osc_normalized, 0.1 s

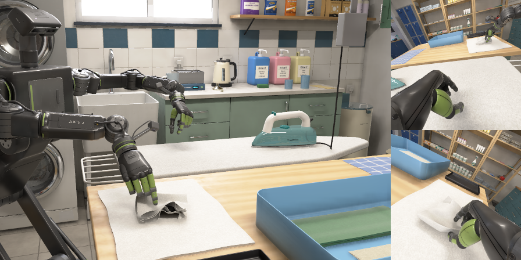R 709 -226 32, 30 10 -95, 73 -67 16, 16, tips 15 25 124, 15 69 126, 7 43 72, -10 41 64, -22 40 59. L 468 323 69, -5 -46 -89, -91 38 -14, 17, tips 15 -24 124, 15 -69 125, 6 -43 74, -10 -40 66, -21 -39 60. Camera 1248 -1046 462, -44 87 -24, 89 45 1

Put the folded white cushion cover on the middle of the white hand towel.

[-0.003, 0.006, 0.027, 0.000, 0.000, 0.000, 0.68, 0.000, 0.000, 0.000, 0.000, 0.000, 0.000, 0.000, -0.001, 0.006, 0.000, 0.000, 0.000, 0.000, 0.000, 0.000, 0.000, 0.000, 0.000, 0.000, 0.000, 0.000, 0.64, 0.000, 0.000, 0.000, 0.000, 0.000, 0.000, 0.000, 0.000, 0.000, 0.000, 0.000, 0.000, 0.000, 0.000, 0.000]
